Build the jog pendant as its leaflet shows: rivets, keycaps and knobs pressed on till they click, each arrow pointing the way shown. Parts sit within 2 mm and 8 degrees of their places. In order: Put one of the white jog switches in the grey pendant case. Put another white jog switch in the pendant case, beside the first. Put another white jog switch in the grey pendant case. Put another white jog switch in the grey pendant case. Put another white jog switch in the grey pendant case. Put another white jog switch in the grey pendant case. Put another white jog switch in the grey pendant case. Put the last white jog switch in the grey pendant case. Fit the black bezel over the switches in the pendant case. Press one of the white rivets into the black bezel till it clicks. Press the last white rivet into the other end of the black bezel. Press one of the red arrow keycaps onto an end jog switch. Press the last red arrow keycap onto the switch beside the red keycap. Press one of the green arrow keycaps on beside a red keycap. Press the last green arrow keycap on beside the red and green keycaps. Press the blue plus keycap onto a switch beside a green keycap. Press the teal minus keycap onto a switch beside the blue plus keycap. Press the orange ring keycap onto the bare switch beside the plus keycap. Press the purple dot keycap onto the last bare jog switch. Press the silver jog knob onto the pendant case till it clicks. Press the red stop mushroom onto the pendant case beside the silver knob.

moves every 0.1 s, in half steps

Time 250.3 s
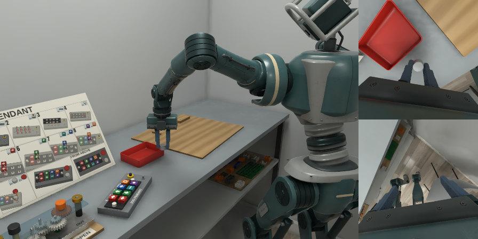C519 R665582604500600501599500517110e732559588 L481615516499600501600501493027e514518464

L462500397498492500500
L462500397500494500500
L462500397500494500500
L462500399498494500500
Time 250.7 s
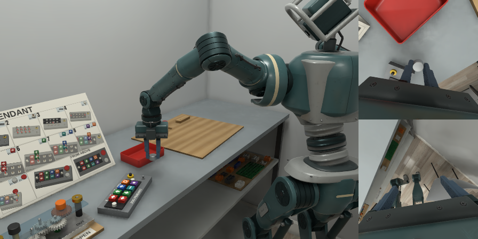C519 R665582604500600501599500517110e732559588 L473615493499600501600501498027e522517456

L463500401498494500500e524514472
L469504416500494500500
L477510437500496500500
L488518466
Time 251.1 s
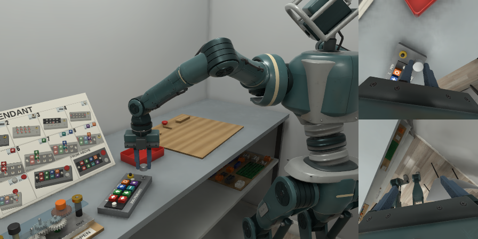C519 R665582604500600501599500517110e732559588 L467617477499600501600501502027e525521451

L496520487
L498516498
L500510502
L500504502
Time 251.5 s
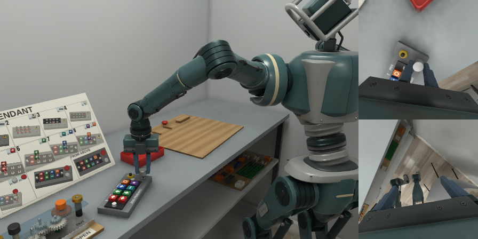C519 R665582604500600501599500517110e732559588 L467620476499600500600501502027e524522451

hold
L500500500500498500500
hold
hold
L500502500
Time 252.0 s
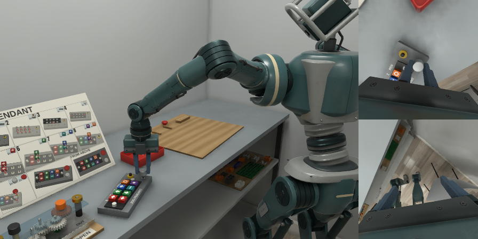C519 R665582604500600501599500517110e732559588 L467620477499600500600501502027e524522451

L500506500
L500508500500500502500
L500508500
L500506500
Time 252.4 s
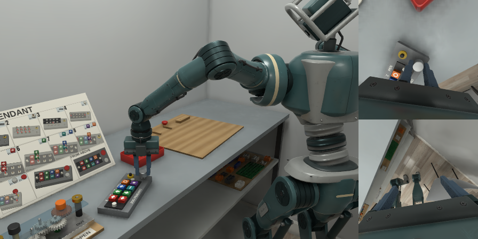C519 R665582604500600501599500517110e732559588 L467621477498600501600502502027e524523451

L500506500
L500504500
hold
hold
L500504500
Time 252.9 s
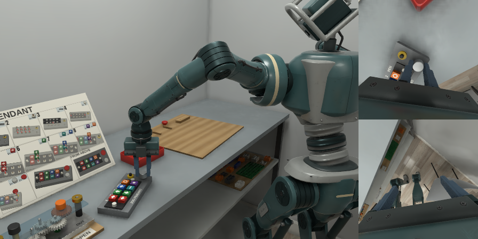C519 R665582604500600501599500517110e732559588 L467622477498600500600502502027e523523451

L500508500
L500510500
L500510500
L500510500
